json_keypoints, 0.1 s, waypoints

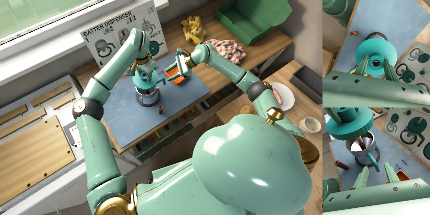R 583 -68 122, 12 75 -66, 99 -12 4, 46. L 556 59 209, -1 0 -100, 82 57 0, 42. Base. Camera 106 109 877, 38 -10 -92, -30 -95 -2
{"right": {"points": [568.5, -157.4, 200.3, 550.7, -63.8, 120.2, 615.9, -72.0, 123.2]}, "left": {"points": [556.9, 59.2, 328.5, 581.8, 77.0, 208.4, 530.4, 41.6, 208.7]}, "base": [0.0, 0.0, 0.000]}

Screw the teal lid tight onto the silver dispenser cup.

{"right": {"points": [569.1, -155.8, 195.3, 550.1, -62.7, 114.9, 615.5, -69.8, 118.2]}, "left": {"points": [556.1, 59.8, 326.0, 577.6, 74.5, 206.0, 534.3, 44.9, 206.1]}, "base": [0.0, 0.1, 0.000]}
